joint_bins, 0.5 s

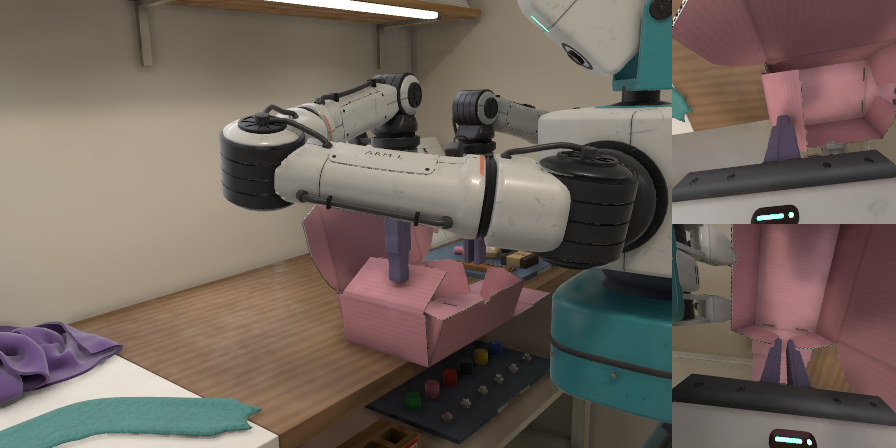R joints 93 38 -76 118 99 -103 -7, 370 -130 98, 0 0 -100, 100 -2 0, 10. L joints 100 33 -79 115 105 -101 83, 364 102 125, 0 0 -100, -2 -100 0, 0. Torso joints 307. Base. Camera -168 806 380, 67 -72 -20, -74 -67 -4

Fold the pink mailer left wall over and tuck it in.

134 128 124 127 132 130 128 179 128 128 128 128 128 128 128 0 128 128 128 128
